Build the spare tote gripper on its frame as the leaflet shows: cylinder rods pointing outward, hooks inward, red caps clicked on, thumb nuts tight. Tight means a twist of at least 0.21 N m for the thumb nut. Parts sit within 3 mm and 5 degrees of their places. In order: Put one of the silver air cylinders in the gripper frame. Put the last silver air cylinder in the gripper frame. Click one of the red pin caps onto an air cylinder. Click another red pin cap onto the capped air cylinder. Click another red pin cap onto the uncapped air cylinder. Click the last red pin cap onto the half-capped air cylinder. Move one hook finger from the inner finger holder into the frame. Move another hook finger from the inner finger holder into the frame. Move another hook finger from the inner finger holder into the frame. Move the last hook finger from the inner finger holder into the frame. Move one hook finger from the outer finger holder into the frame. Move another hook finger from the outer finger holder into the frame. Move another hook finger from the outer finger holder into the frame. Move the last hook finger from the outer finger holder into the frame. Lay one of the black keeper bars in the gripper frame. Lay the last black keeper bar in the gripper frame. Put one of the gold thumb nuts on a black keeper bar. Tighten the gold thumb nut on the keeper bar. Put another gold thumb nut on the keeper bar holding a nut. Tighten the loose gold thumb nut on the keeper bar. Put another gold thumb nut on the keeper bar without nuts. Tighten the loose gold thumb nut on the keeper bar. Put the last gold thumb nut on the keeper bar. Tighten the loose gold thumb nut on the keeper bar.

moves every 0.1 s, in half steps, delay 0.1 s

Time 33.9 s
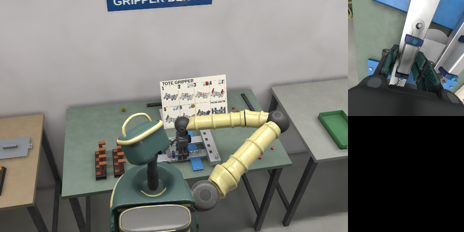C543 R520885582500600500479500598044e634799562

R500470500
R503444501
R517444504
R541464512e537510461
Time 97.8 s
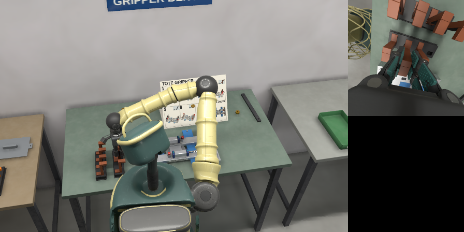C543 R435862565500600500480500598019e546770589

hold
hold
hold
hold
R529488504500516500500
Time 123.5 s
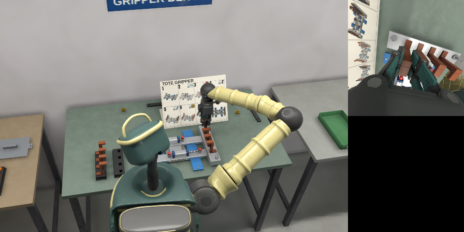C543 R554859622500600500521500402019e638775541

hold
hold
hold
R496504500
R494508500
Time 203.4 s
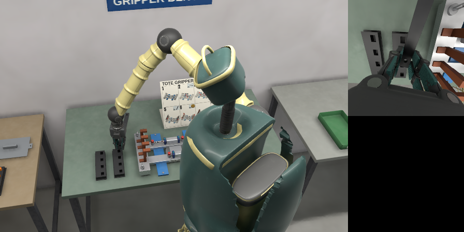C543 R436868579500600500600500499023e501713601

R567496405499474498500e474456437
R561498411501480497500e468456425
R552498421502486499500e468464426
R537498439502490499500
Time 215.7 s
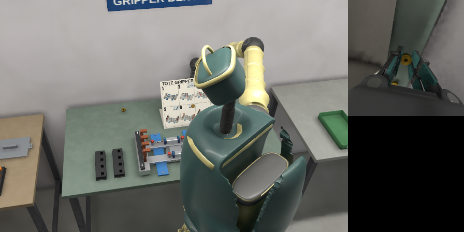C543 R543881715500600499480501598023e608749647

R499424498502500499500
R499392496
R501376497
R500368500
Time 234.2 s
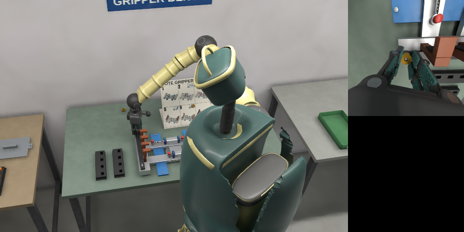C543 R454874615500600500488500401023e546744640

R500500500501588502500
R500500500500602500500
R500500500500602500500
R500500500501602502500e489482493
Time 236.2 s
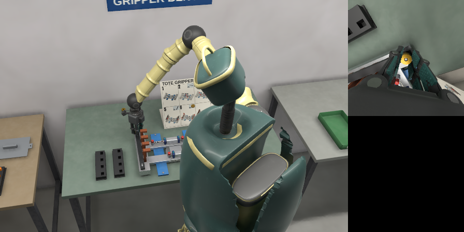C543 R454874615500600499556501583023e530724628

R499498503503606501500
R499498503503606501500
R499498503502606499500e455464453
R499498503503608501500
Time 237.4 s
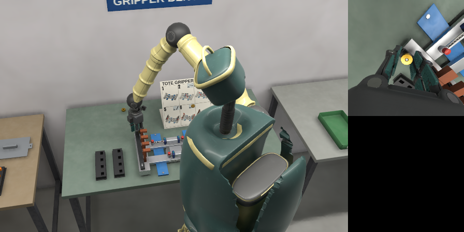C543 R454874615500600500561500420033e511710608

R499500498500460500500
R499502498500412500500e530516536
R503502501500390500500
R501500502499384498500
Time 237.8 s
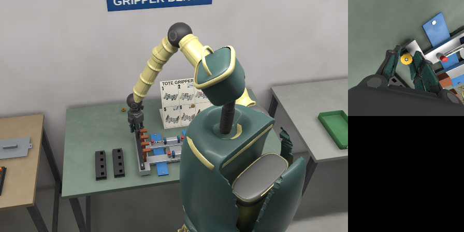C543 R454874615500600500583500444033e514712612

R500500500499386498500
R499500498500390500500
R499500498500392500500e536528534
R501500497500392500500
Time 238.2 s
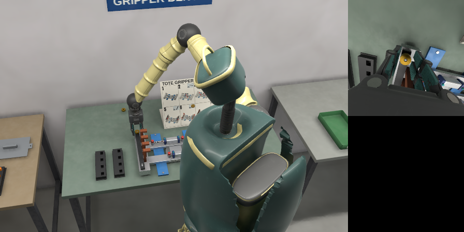C543 R454874615500600500596500528033e524719623

R499500498500394500500
R500500500500396500500
R500500500499396498500
R499500498499398498500
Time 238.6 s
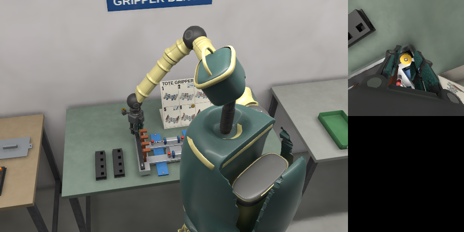C543 R454874615500600500545500589033e532726630

R499502498500398500500
R499500498500398500500e525532521
R502500499500398500500
R500500500500400500500
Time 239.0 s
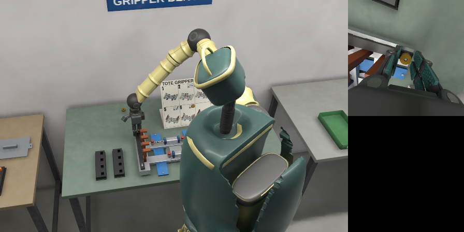C543 R454874615500600500469500595033e538732634

R499500498499400498500
R499500498501400497500
R500500500500400500500
R500500500500400500500
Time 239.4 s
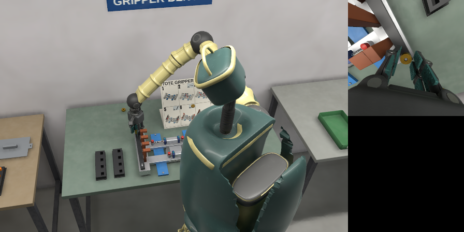C543 R454874615500600500411500546033e541737637

R502500499499398498500
R499500498499398498500
R497500499500398500500
R499500498500400500500
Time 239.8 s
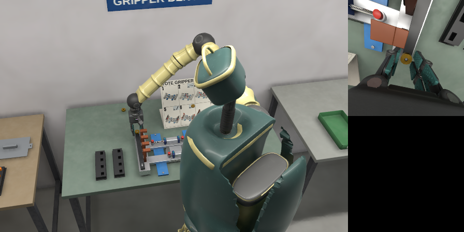C543 R454874615500600500404500471033e544740639

R501500497500400500500
R500500500500398500500
R500500500501408497500e511518507
R499500498502430499500
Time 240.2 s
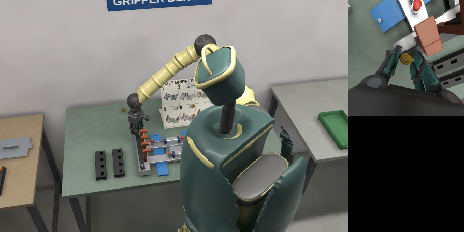C543 R454874615499600500451499413033e546743640

R499500498500456500482
R500500500500480500500
R500500500500494500500
hold
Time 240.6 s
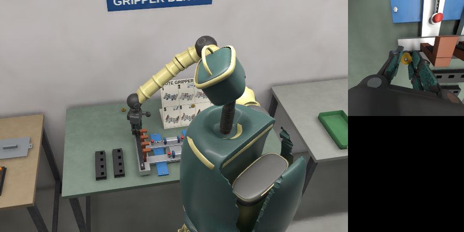C543 R454874615500600500487500401023e547745641

hold
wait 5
R500502500500544500500
R500502500500586500500
R500502500500600500500
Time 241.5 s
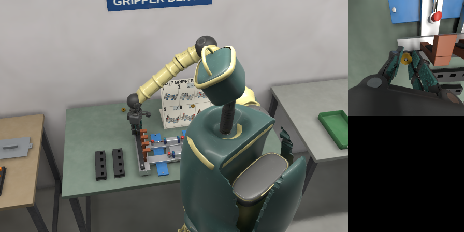C543 R454874615500600500474500403023e547745640

R500502500501600502500
R500502500501600502500
R500502500501602502500
R500502500501600502500e470460481
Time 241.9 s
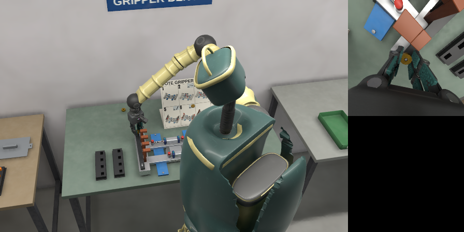C543 R454874615500600500414500448023e545743640

R500500500501602502500e460440472
R500500500501602502500
R500500500501600502500e479474484
R501500502501600502500
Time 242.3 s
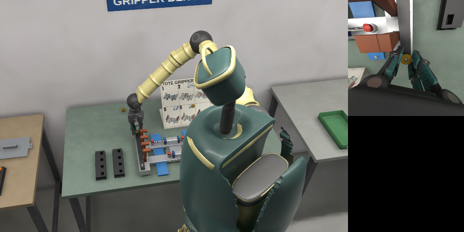C543 R454874615500600500403500524023e539735636

R501500502501602502500
R499500503503600501500
R499500503503602501500e476474481
R499500503501604502500
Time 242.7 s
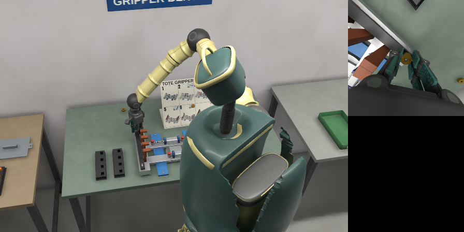C543 R454874615500600499446501584023e536730633

R499500503503604501500e471466474
R499500503503604501500
R499500503503604501500
R499500503503608501500e461466465
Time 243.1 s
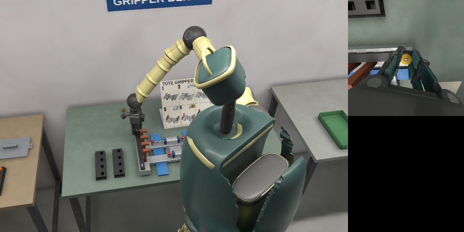C543 R454874615500600499523501597023e530725628

R499500503503610501500
R499500503503614501500e453462454
R499498503503614501500
R499498503503616501500e447464445
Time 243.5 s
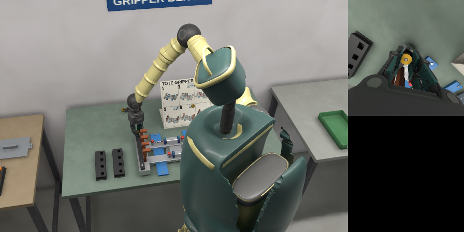C543 R454874615500600499588501548023e522718621

R499498503503616501500e445464439
R499498503503616501500
R499498503503616501500e447472439
R500498504503594501500
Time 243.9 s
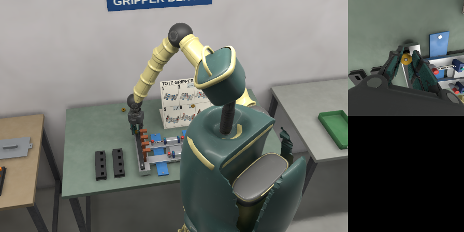C543 R454874615500600499593500463023e512712610

R500498504503562501515e481490477
R500498504502532499510
R501498502502512499500
R499500498
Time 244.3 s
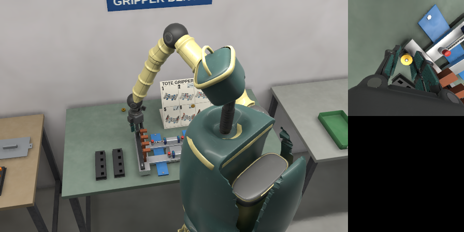C543 R454874615500600499562500422034e508709605

R499500496500498500500
R499500498500464500500
R500500500500416500500
R502500499500390500500
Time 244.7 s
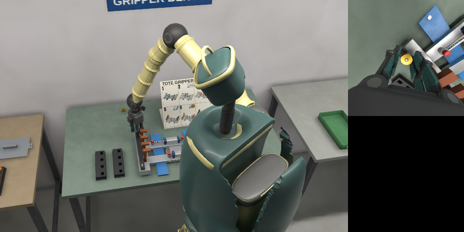C543 R454874615500600500570500428033e508710606

R502500499499384498500
R500500500499384498500
R500502500500386500500e545532547
R500502500500386500500
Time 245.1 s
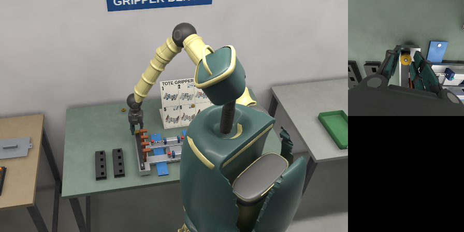C543 R454874615500600500600500506033e519716618

R499500498499388498500
R499500498499390498500e536530534
R500500500500392500500
R501500497500394500500
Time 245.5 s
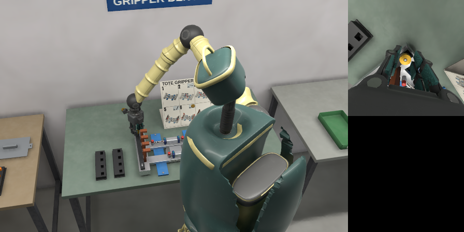C543 R454874615500600500560500580033e528723626

R499500498500394500500
R499500498499396498500
R500500500499398498500e531534525
R500500500500400500500
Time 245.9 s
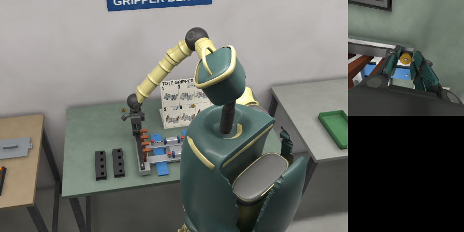C543 R454874615500600500483500599033e534729632

R502502499500400500500
R499500498499398498500
R499500498499400498500
R499500498500400500500
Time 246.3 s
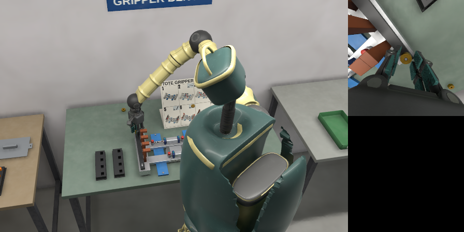C543 R454874615500600500419500559033e539735636

R500500500500400500500
R500500500499400498500
R499500498499398498500
R499500498500398500500
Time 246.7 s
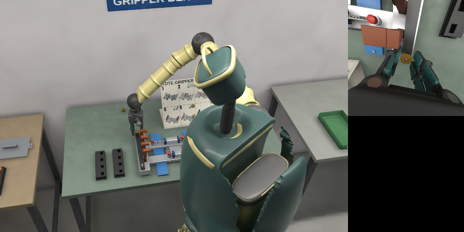C543 R454874615500600500401500486033e542739638

R500500500500400500500
R500500500500400500500
R499500498500400500500
R499500498502412499500e511518507
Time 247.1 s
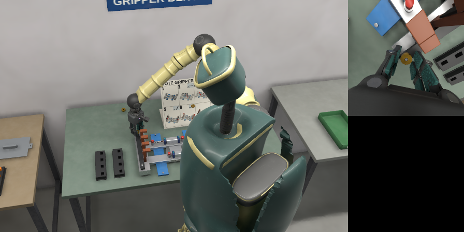C543 R454874615500600500439500421033e545742639

R499500498502436499500
R500500500500460500482
R500500500500482500500
hold
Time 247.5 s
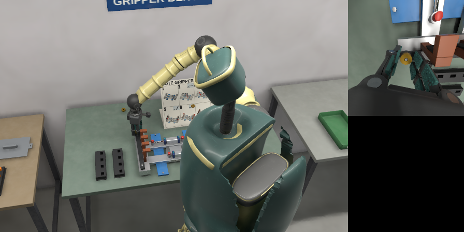C543 R454874615500600500486500401030e546744640

hold
R500498500500502500500
hold
hold
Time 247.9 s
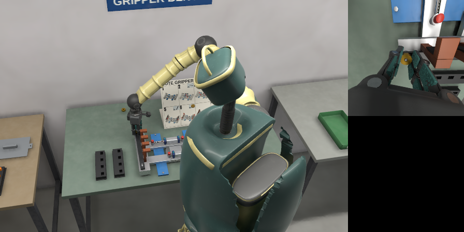C543 R454874615500600500488500401023e546745640

R500498500500544500500
R500498500500588500500
R500498500500602500500
R500498500501602502500
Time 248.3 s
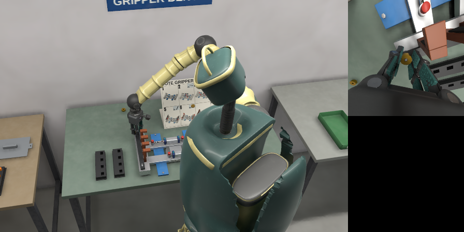C543 R454874615500600500448500415023e546744640

R500498500501600502500
R500498500501600502500e464454477
R500498500501602502500e457442471
R498498501501604502500
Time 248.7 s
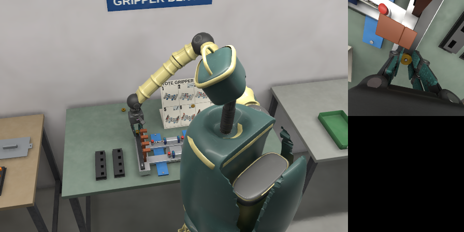C543 R454875615500600500403500475023e542739638

R501498502501604502500e479472484
R501498502501602502500
R501498502501602502500
R499498503503602501500
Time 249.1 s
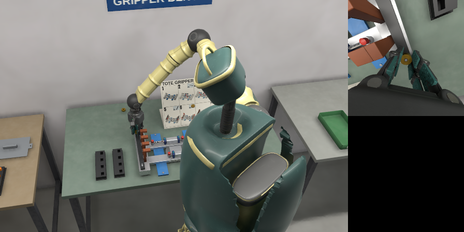C543 R454875615500600499414500552023e537732634

R499498503503602501500e475472479
R499498503501604502500
R499498503503604501500e471468474
R499498503503606501500
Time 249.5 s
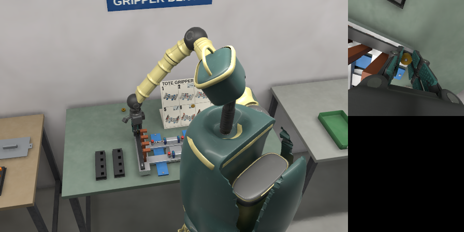C543 R454875615500600499477501597023e532727630

R499498503503608501500e464464466
R499498503503610501500e457460460
R499498503503612501500
R499496503503594501500e462466461
